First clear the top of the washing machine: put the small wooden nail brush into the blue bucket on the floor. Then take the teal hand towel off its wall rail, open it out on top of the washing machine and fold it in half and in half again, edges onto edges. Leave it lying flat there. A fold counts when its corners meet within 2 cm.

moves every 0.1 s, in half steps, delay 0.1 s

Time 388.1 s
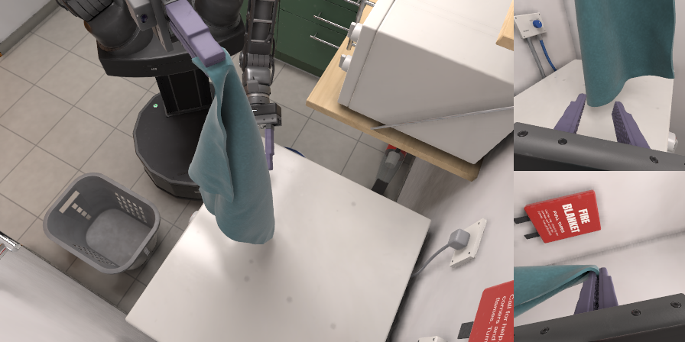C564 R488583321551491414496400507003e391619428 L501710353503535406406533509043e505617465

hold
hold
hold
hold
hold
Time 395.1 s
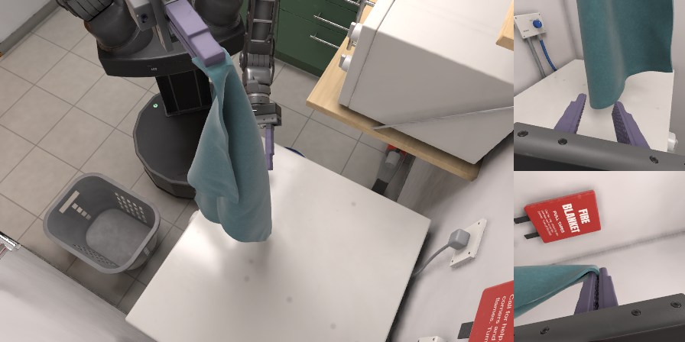C564 R488583321551491414496400507003e391619428 L501710353503535406406533509043e505617465

hold
hold
hold
hold
hold
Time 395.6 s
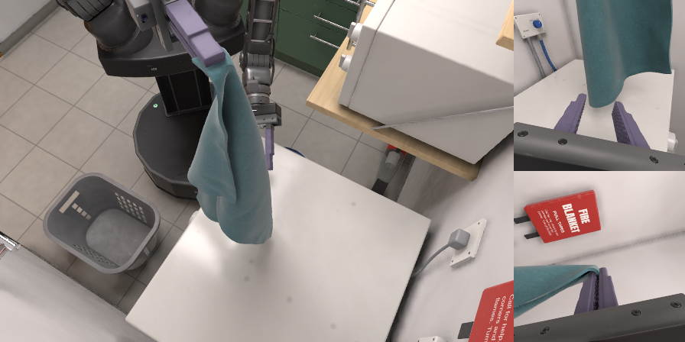C564 R488583321551491414496400507003e391619428 L501710353503535406406533509043e505617465

hold
hold
hold
hold
hold
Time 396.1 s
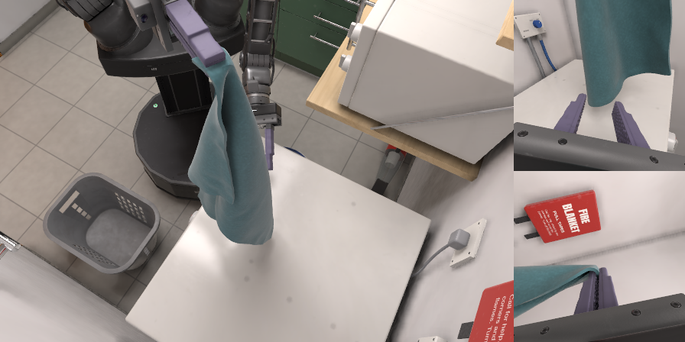C564 R488583321551491414496400507003e391619428 L501710353503535406406533509043e505617465

hold
hold
hold
hold
L490496504498496502504
L479492506497492505506
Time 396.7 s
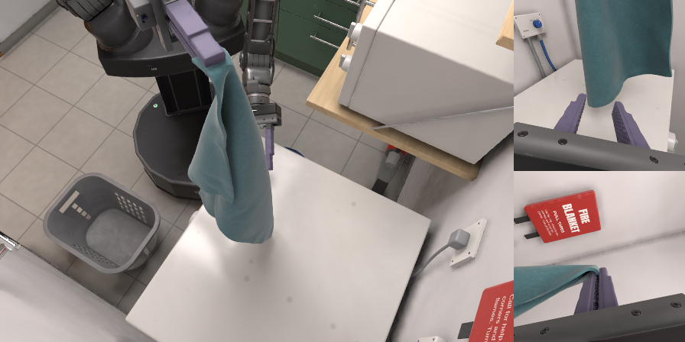C564 R488583321551491414496400507003e391619428 L501710353503535406406533509043e505617465

L463490508497486507500
L451486510495478509500
L441484512494474511500e446494483
L435484511492470514500
L432482504492468514500
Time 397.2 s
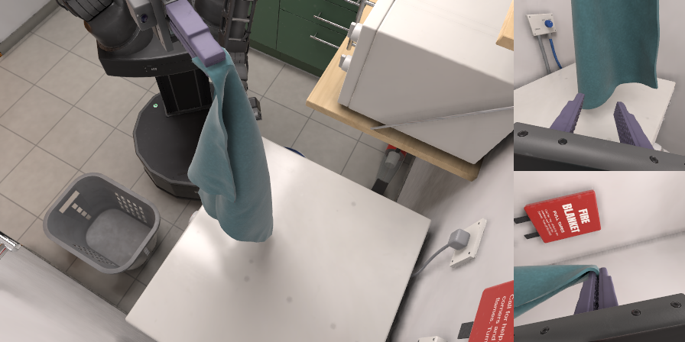C564 R488583321550491414496400507003e391619428 L490707355515532407404525493049e497616463

L430484496492470512500
L431486488492470512500
L433486479492470512500
L437488476492474512500
L445492475494476511500
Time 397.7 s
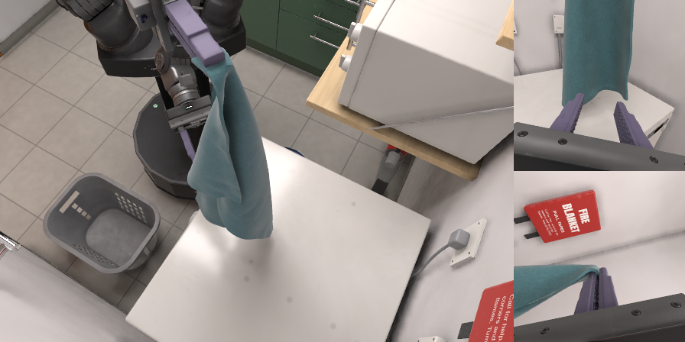C564 R488583321550491414496400507003e391619428 L472703352538528412408512464049e479619454

L461496472495480507500
L479500471495486505500
L497502472497494505500
L508504476498498502500
L511504482
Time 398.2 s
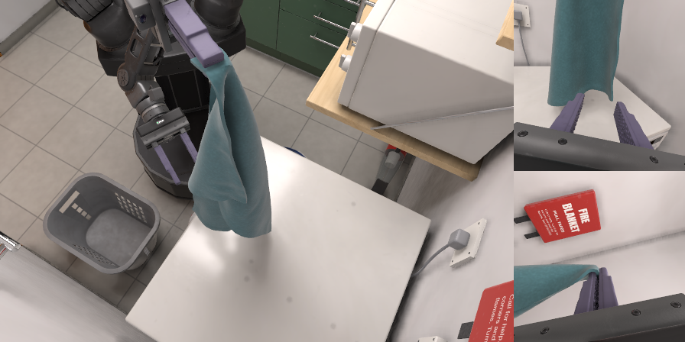C564 R488583321550491414496400507003e391619428 L463703344550528418414504449049e469626446

L508502488
hold
L502498502
hold
hold
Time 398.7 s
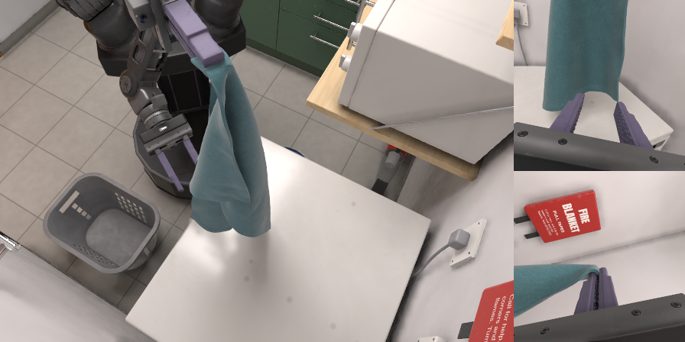C564 R488583321551491414496400507003e391619428 L464704341550527418414503449049e469628445

hold
hold
hold
hold
hold
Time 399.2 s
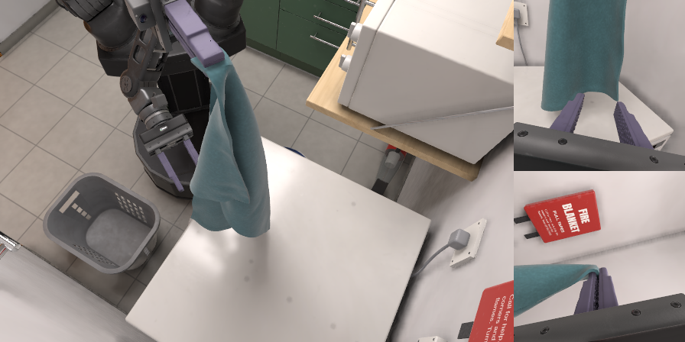C564 R488583321551491414496400507003e391619428 L465704341550527418414503449049e469627445

hold
hold
hold
hold
hold
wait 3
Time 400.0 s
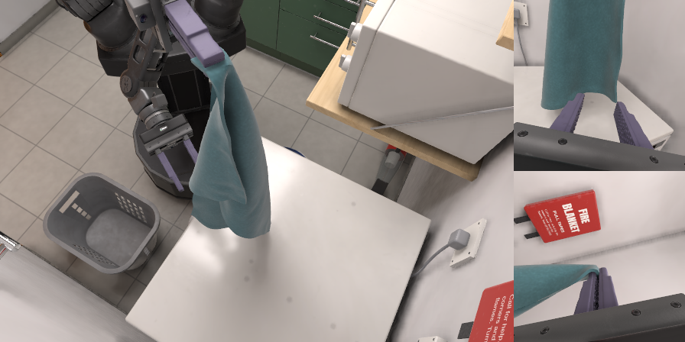C564 R488583321551491414496400507003e391619428 L465704341550527418414503449049e469627445

hold
hold
hold
hold
hold
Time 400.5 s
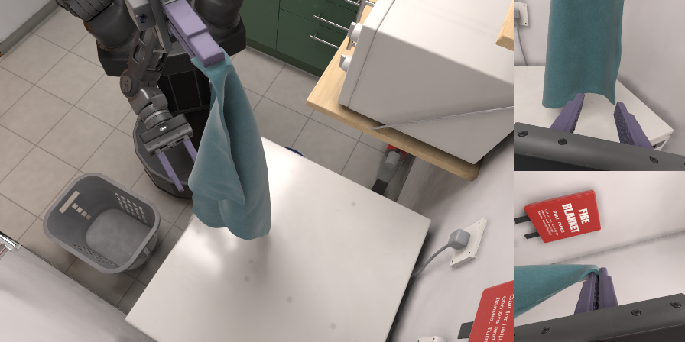C564 R488583321551491414496400507003e391619428 L465704341550527418414503449049e469627445

hold
hold
hold
hold
hold
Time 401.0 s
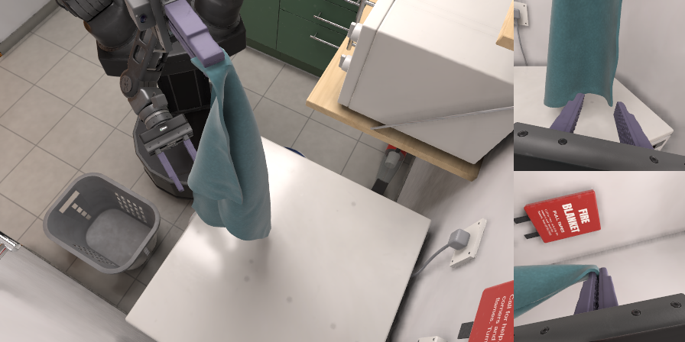C564 R488583321551491414496400507003e391619428 L465704341550527418414503449049e469627445

hold
hold
hold
hold
hold
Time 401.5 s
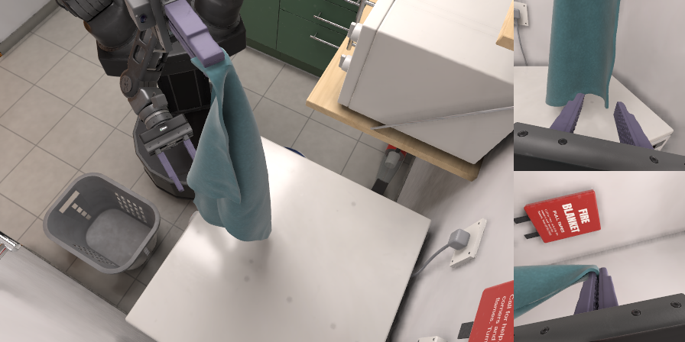C564 R488583321551491414496400507003e391619428 L465704341550527418414503449049e469627445

hold
hold
hold
hold
hold
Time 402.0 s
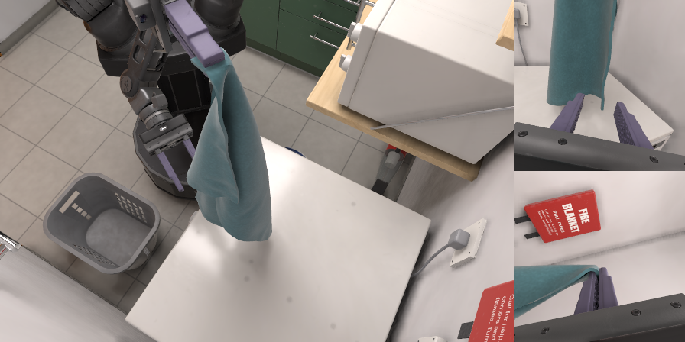C564 R488583321551491414496400507003e391619428 L465704341550527418414503449049e469627445

hold
hold
hold
hold
hold
